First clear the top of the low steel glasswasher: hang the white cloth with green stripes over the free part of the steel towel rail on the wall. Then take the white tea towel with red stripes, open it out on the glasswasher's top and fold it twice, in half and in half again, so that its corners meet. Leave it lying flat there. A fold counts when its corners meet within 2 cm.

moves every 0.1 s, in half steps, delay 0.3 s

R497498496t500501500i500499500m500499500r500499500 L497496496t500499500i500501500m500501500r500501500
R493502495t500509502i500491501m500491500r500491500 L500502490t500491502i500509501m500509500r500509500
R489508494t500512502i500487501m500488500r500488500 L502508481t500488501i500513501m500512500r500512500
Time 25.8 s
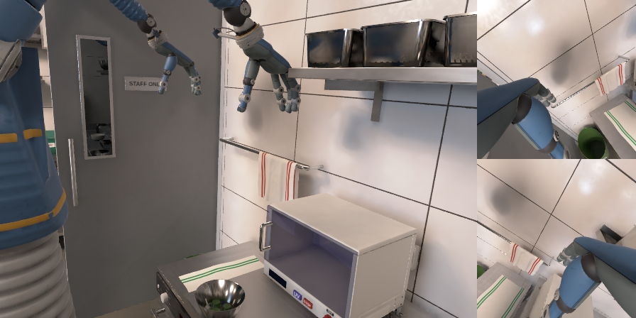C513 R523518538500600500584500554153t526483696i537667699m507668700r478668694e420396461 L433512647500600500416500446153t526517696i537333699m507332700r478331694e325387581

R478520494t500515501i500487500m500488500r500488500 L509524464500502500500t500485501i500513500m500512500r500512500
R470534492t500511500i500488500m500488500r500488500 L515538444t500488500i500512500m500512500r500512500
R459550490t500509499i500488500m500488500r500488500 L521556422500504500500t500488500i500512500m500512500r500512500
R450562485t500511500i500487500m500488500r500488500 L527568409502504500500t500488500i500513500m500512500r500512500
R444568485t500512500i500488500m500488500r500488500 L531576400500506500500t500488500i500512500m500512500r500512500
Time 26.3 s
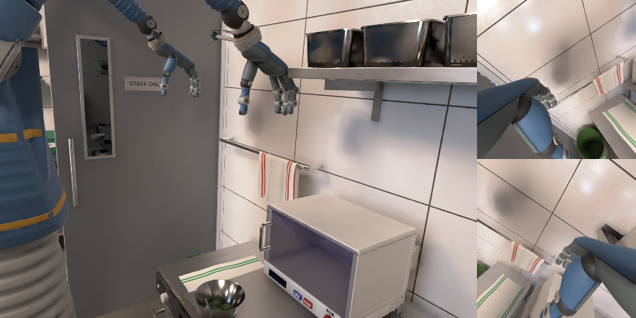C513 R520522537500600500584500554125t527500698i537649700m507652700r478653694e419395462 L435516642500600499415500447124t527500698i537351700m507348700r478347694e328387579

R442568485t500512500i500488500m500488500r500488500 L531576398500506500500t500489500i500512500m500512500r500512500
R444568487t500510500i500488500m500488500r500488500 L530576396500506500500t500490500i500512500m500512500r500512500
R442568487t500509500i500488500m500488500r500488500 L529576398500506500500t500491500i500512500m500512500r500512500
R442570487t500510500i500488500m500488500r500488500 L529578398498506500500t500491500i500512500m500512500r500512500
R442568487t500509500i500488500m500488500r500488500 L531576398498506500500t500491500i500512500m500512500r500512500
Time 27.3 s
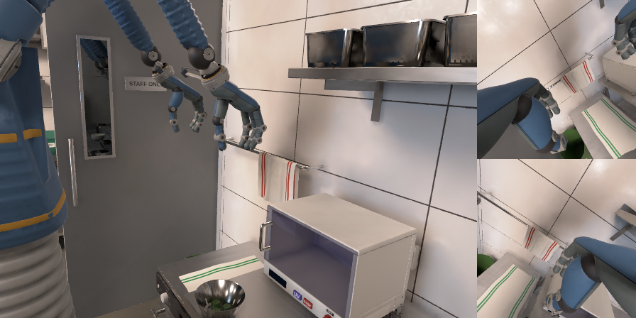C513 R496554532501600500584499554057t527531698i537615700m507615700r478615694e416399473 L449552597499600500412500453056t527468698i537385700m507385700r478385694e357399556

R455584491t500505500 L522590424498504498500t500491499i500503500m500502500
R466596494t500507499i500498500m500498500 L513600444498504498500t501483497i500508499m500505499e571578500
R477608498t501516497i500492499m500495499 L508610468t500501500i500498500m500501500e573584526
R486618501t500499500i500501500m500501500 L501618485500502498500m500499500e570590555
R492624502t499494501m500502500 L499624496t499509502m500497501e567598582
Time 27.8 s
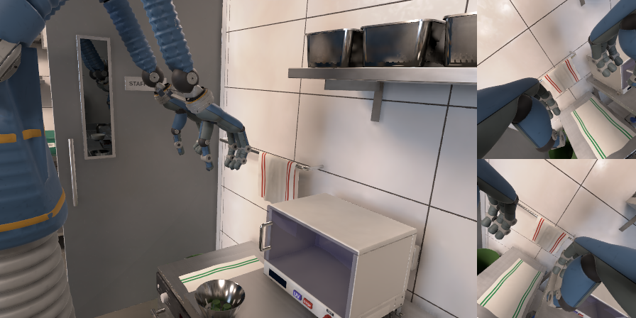C513 R486572530500600500584500554049t527537698i537611699m507613699r478614694e419408483 L456572578499600500410499456041t527457697i537392699m507388699r478386694e372412545

R496626501 L496628501e561606600
R496626499 L495628503e553614614
R496618499 L493620504e543616614
R494606499 L493606504e531612612
R496582499 L493582504e518596598
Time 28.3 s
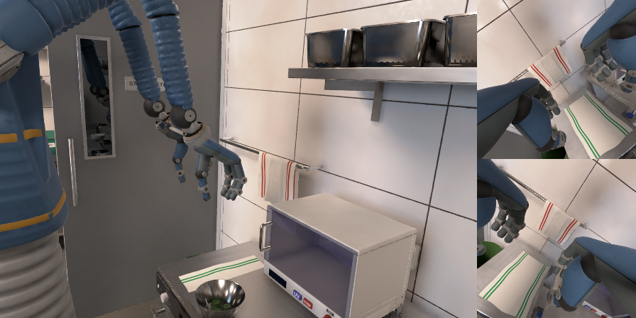C513 R485601530499600499584501554049t526537698i537612699m507613699r478614694e433430495 L457601576499600500410499457050t526463698i537387699m507387700r478386694e386433559

R496556499 L495558503e509578584
R498530498 L495532505e503554558
Le501532536
hold
R496496499
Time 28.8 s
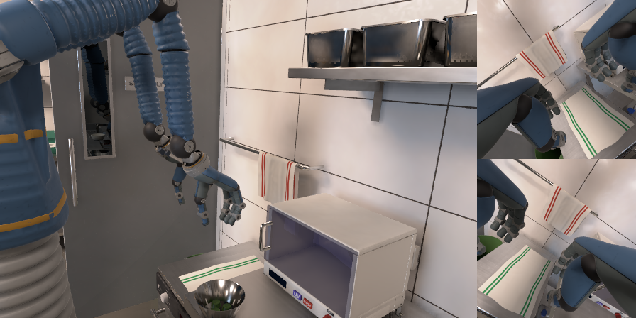C513 R484620530499600500584501554049t526537698i537612699m507613699r478614694e439447500 L456620576499600500410499457050t526463698i537387699m507387700r478386694e390450578

hold
hold
L498498500
hold
R496494501 L496496501
hold
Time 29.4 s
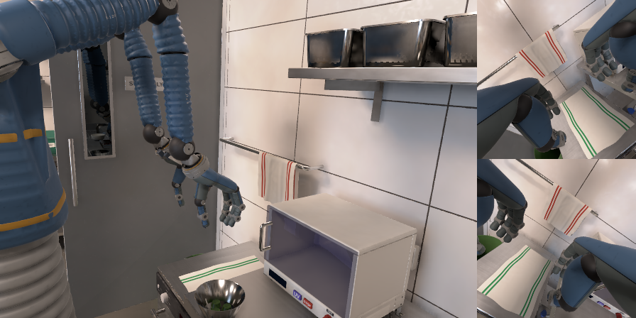C513 R484620530500600500584501554049t526537698i537612699m507613699r478614694e439447500 L456620576500600500410500457050t526463698i537387699m507387700r478386694e389451580

hold
R496496499
hold
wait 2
R496502501 L496500501
R496508501e504522501 L496508501e502522502
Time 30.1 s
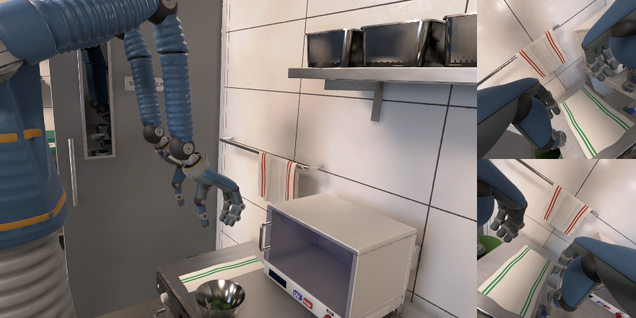C513 R484620530500600500584501554049t526537698i537612699m507613699r478614694e439447500 L456620576500600500410500457050t526463698i537387699m507387700r478386694e389451580

R496520501e502532502 L496518501e502532502
R496528499e504542499 L496530499e502542500
R496536499e504550499 L496536499e502550500
R498544498e506556499 L498544500e504558499
R498554500e506566501 L498554500e504566501
R498560500e509572502 L498562500e507572503
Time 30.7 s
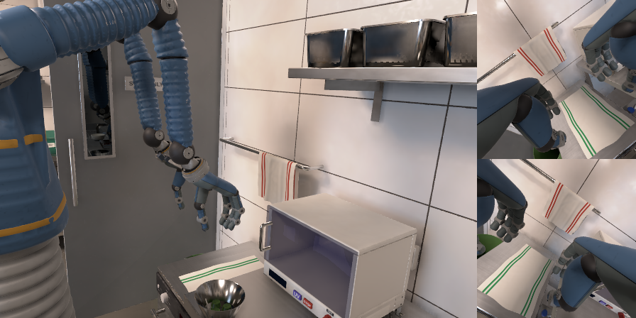C513 R484625530500600500584501554049t526537698i537612699m507613699r478614694e439453500 L456625576500600500410500457050t526463698i537387699m507387700r478386694e389457580

R498556500e507568503 L496556499e505568503
R496552499e506564501 L496552501e505564503
R496546501e506558501 L496544501e502558502
R496542499e504556499 L496544499e504556499
R498544500e504556499 L496544499e502558500
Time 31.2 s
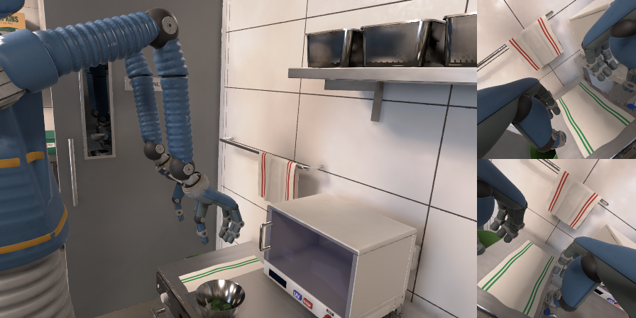C513 R484639530499600500584501554049t526537698i537612699m507613699r478614694e439466501 L456639576500600500410500457050t526463698i537387699m507387700r478386694e390470580

R498546500e504558499 L498548500e502560500
R498550500e506562499 L498550500e502562502
R498548500e504560499 L498548500e502560500
R498548498e504560499 L496548501e502560500
R496548499e504562501 L496548499e502562500
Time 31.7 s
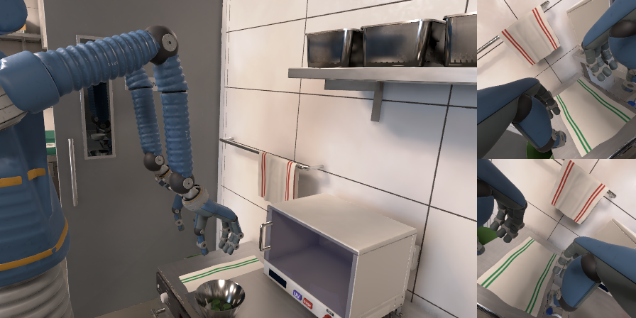C513 R484650530499600500584501554049t526537698i537612699m507613699r478614694e439477501 L456650576500600500410500457050t526463698i537387699m507387700r478386694e390481580

R496550499e504564501 L496550501e504564501
R496548501e504560501 L498548500e504560501
R498546500e504558501 L498546500e504558499
R498542500e504556499 L498544498e502556500
R498544500e504558499 L496546499e502558500
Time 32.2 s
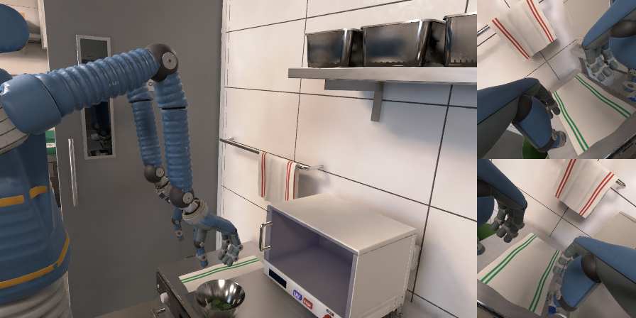C513 R484662530499600500584501554049t526537698i537612699m507613699r478614694e439489501 L456662576500600500410500457050t526463698i537387699m507387700r478386694e390493580

R498548498e506560499 L496548499e502560500
R498550498e506562501 L498548500e504562501
R498546498e506558501 L498546500e504558501
R498540500e504552499 L498542500e502554502
R498542500e504554499 L496544501e502556500
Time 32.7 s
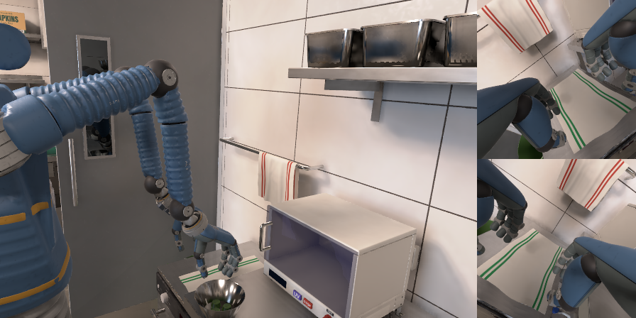C513 R484673530499600500584501554049t526537698i537612699m507613699r478614694e439500501 L456673576500600500410500457050t526463698i537387699m507387700r478386694e390504580

R496546501e504558499 L496546499e502558500
R496548501e504560501 L496548501e504560499
R498546500e504558501 L498546500e504558499
R498542500e504554499 L498542500e502556500
R498544498e504558499 L498544498e502558502
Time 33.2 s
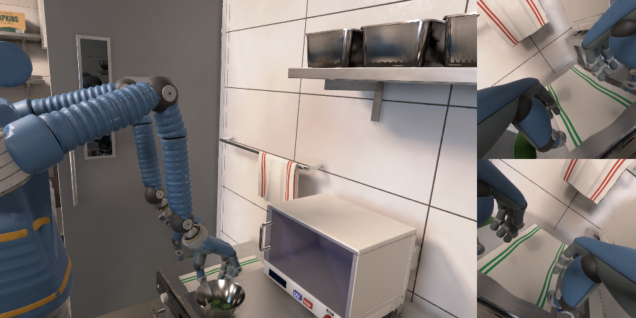C513 R484684530499600500584501554049t526537698i537612699m507613699r478614694e439511501 L456684576500600500410500457050t526463698i537387699m507387700r478386694e390516580

R498544498e504556499 L498544498e502558500
R498542498e502554500 L498542500e502554500
R498534500e502546498 L498534500e500546498
R498524500e502536498 L498522500e502536498
R496512501 L498512500e502524500
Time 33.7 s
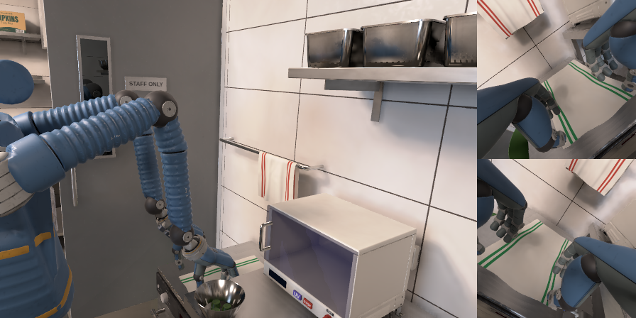C513 R484695530499600500584501554049t526537698i537612699m507613699r478614694e439522501 L456695576500600500410500457050t526463698i537387699m507387700r478386694e390526580

Le504516499
hold
hold
hold
hold
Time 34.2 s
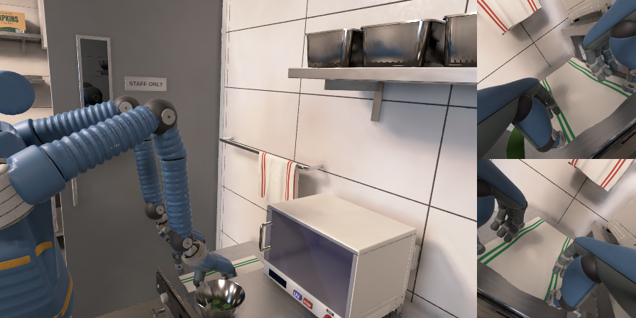C513 R484699530500600500584501554049t526537698i537612699m507613699r478614694e439526500 L456699576500600500410500457050t526463698i537387699m507387700r478386694e389530580

R500504500 L496504501
R500514500 L496514503500498500500
R502526502500498500500 L497526505
R503534505 L499534506500498500500
R505532505 L497534507500498500500
R503528504500498500500 L497528507
R502518502 L497516505
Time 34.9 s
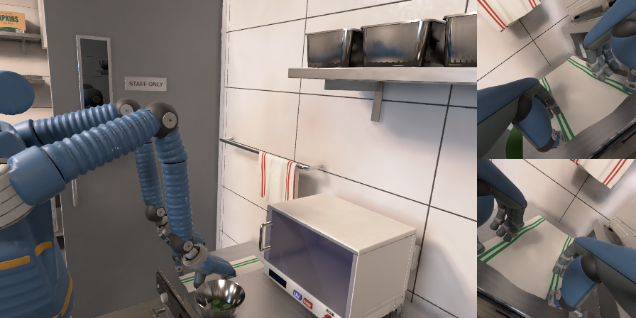C513 R485703530499600500584501555049t526537698i537612699m507613699r478614694e441530501 L456703577499600500410499456050t526463698i537387699m507387700r478386694e390534580

R498512498 L494512501500498500500
R498508498i500503501m500500501 L496508501
R498506498 L496506501i500499501
R498504498 L496504499
R495504497t501501501i501504501m500501501
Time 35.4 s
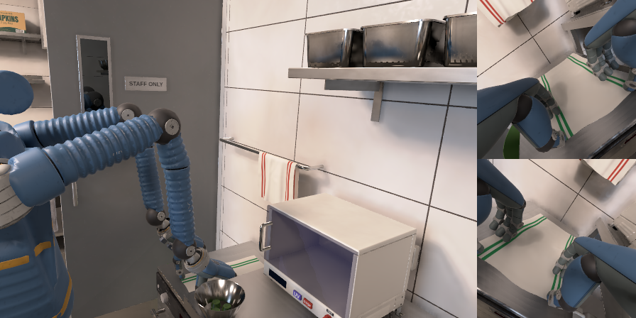C513 R486706531499600500583501555049t526536698i537611699m507612699r478614694e442533501 L456706578500600499411499455050t526463698i537388699m507387699r478386694e391537581

L494504499
Rm500502500
Ri500503501
Lt500499499i500498500
hold
Rt500500499i500503500
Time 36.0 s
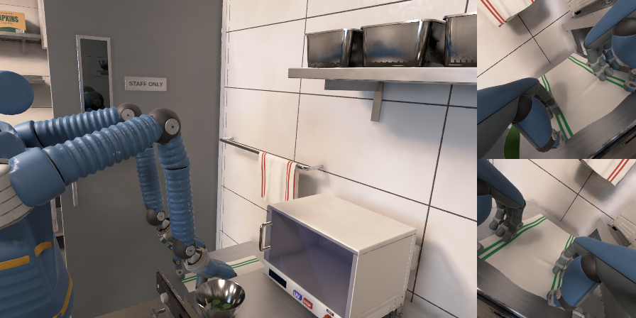C513 R486706531499600500583501555050t527537699i537613700m507613700r478614694e442533501 L456706578500600500411500455050t526463698i537388700m507387700r478386694e391537581

Rt500504499i500499500m500498500r500498500 L496504499500500502500i500500501m500501500r500502500
R496504499t500506500i500495500m500495500r500495500 Lt500497500i500504500m500505500r500505500
Rt500504500r500495500 Lt500497501i500504500
Rt500504500i500494500m500495500r500495500 L494502499i500505500m500505500r500505500
R495502497t500504500i500494500m500495500r500495500 Lt500497500i500505500m500505500r500505500
Ri500494500m500495500r500495500 Lt500496500i500505500m500505500r500505500
R495504497t500504500i500494500m500495500r500495500 Lt500495500i500505500m500505500r500505500
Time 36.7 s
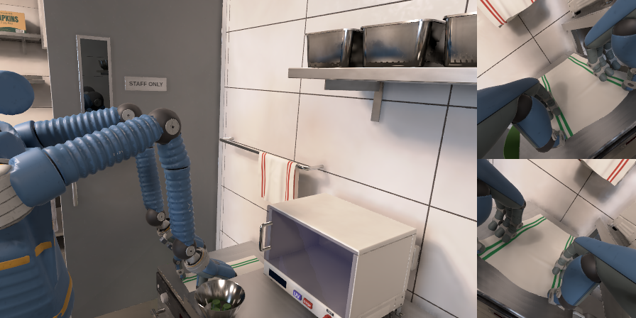C513 R486706531499600500583501555041t526542698i537608700m507609700r478609694e442533501 L457706578500600500411500455043t527460698i537392700m507392699r478391694e391537581

Rt500504500i500494500m500495500r500495500 Li500505500m500505500r500505500
Rt500504500i500494500m500495500r500495500 Lt500496500i500505500m500505500r500505500
R495502497t500505500i500494500m500495500r500495500 Lt499495500i500505500m500505500r500505500
Rt500505500i500494500m500495500r500495500 Li500505500m500505500r500505500
Rt500505500i500494500m500495500r500495500 Lt500495500i500505500m500505500r500505500
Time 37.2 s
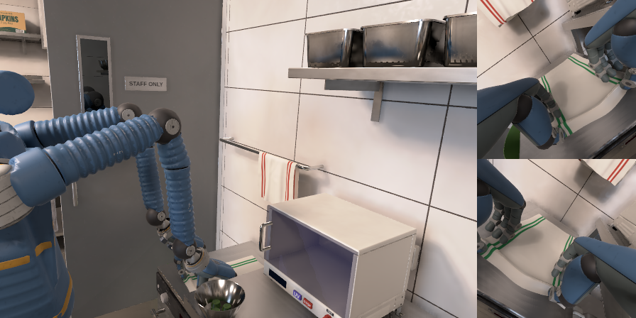C513 R486706531499600500583501555027t527547698i537599700m507601700r478601694e442533501 L456706578500600500411500455030t527455698i537400700m507400700r478399694e391537581

R495504497t500505500i500494500m500495500r500495500 Lt500495500i500505500m500505500r500505500
Rt500505500i500494500m500495500r500495500 Lt500494500i500505500m500505500r500505500
Rt500505500i500494500m500495500r500495500 Lt500494500i500505500m500505500r500505500
Rt500505500i500494500m500495500r500495500 Lt500494500i500505500m500505500r500505500
Rt500505500i500493500m500495500r500495500 Lt500494500i500505500m500505500r500505500
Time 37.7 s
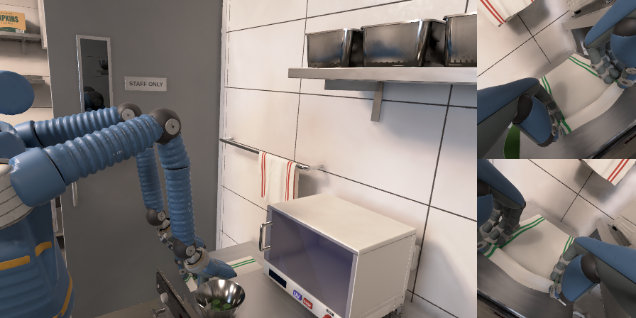C513 R486706531499600500583501555011t527554698i537589700m507593700r478593694e442533501 L456706578499600500411499455015t527449698i537408700m507408700r478407694e391537581

R497504496t500502500i500496499m500495500r500495500 Lt500493500i500505500m500505500r500505500
Ri499497499m500495500r500495500 Lt500493499i500505500m500505500r500505500
R498502498m500494500r500495500 Lt500492499i500505500m500505500r500505500
Rt500510497i499494498m500499498 Lt500493500i500504500
Rt501522493i499487495m500497497 Lt500495498i500503499m500501499
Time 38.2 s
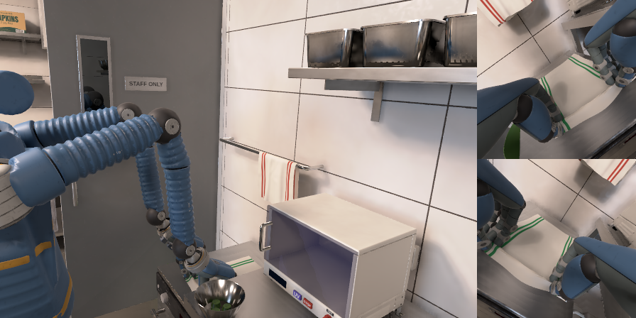C513 R485706531499600500583501555000t527559698i537582700m507585700r478585694e442533500 L456706578499600499411499455000t527442699i537415700m507416700r478415694e391536580

Rt503532488i499481493m500494496 Lt501481494i499511496m500505498
Rt504531488i499481492 L496502499t503470489i499518493m501508496
Lt504464487i498521492m501509496
R497502496i499482493
L496502499
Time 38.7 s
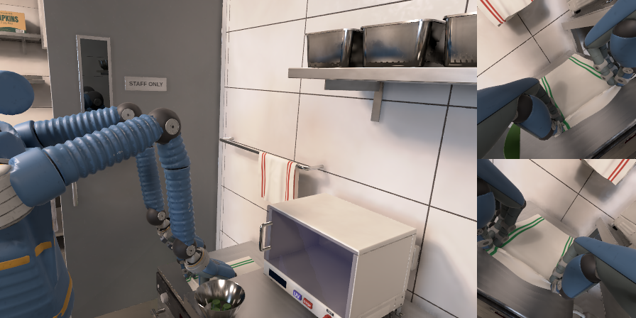C513 R486706531499600500583501555000t526565697i537580700m507582698r478580694e442533501 L456705578499600499411499455000t527439699i537417701m507421699r478419694e391536580

L496504501t504465486
hold
hold
R496504499
hold
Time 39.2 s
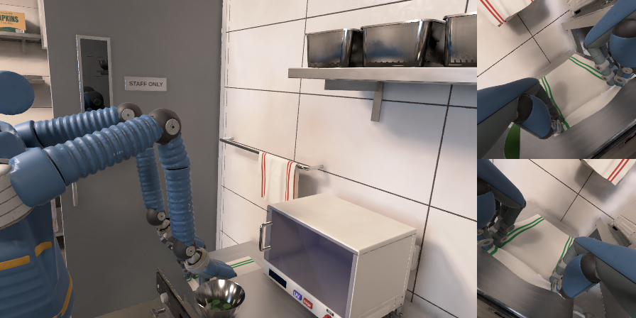C513 R486706531499600500583501555000t526565697i537580700m507581698r478580694e442533501 L456706578499600500411499455000t526438699i535417701m507421699r478419694e391536580

hold
R497504496
hold
R497502496 L496502499
R495492497 L496492499
R495480497 L496480499
R497468496 L496470499
R498462498 L496464499
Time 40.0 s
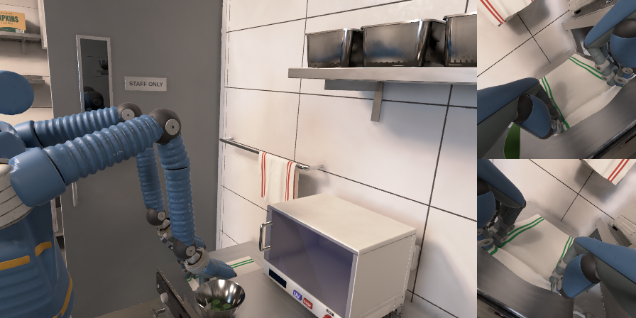C513 R486706531499600500583501555000t526565697i537580700m507581698r478580694e442533501 L456705578499600499411499455000t526438699i535417701m507421699r478419694e391536580

R498472500 L496474501
R496486501 L498486500
hold
hold
hold
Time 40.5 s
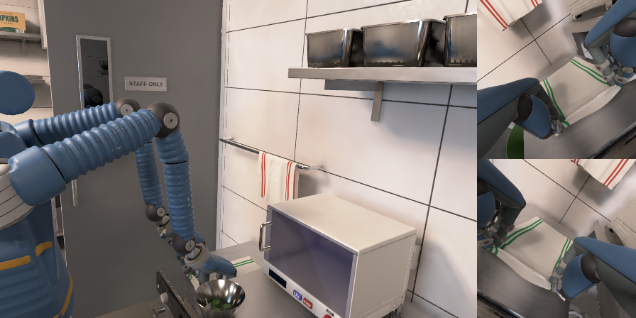C513 R485700531499600500583501555000t526565697i537580700m507581698r478580694e440528500 L456700578499600500411499455000t526438699i535417701m507421699r478419694e390531579

hold
R498496498
hold
R500496498
hold
hold
